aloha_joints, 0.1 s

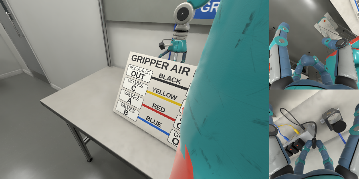R joints 4 112 -50 107 103 -42 80, 237 -606 192, -1 -1 -100, 21 -98 1, 96, tips 0 -95 109, 95 0 109, 0 14 125, -15 0 125. L joints 112 32 -58 74 -69 114 -16, 416 46 601, 0 0 -100, 0 -100 0, 50, tips 0 32 123, 73 0 123, 0 -32 123, 17 0 79. Torso joints 661. Base. Head -57 35. Camera 124 -74 412, 44 -69 -58, -84 -54 0
[1.960, 0.554, -1.014, 1.284, -1.208, 1.994, -0.279, 0.40, 0.000, 0.032, 0.123, 0.073, 0.000, 0.123, 0.000, -0.032, 0.123, 0.017, 0.000, 0.079, 0.068, 1.954, -0.871, 1.872, 1.799, -0.734, 1.394, 0.76, 0.000, -0.095, 0.109, 0.095, 0.000, 0.109, 0.000, 0.014, 0.125, -0.015, 0.000, 0.125, 0.661, 0.000, 0.000, 0.000, -0.999, 0.618]

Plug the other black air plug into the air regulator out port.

[1.960, 0.554, -1.014, 1.283, -1.208, 1.994, -0.280, 0.39, 0.000, 0.032, 0.123, 0.073, 0.000, 0.123, 0.000, -0.031, 0.123, 0.017, 0.000, 0.079, 0.054, 1.901, -0.876, 1.882, 1.711, -0.703, 1.462, 0.64, 0.000, -0.095, 0.108, 0.095, 0.000, 0.110, 0.000, 0.002, 0.119, -0.002, 0.000, 0.119, 0.661, 0.000, 0.000, 0.000, -0.998, 0.618]
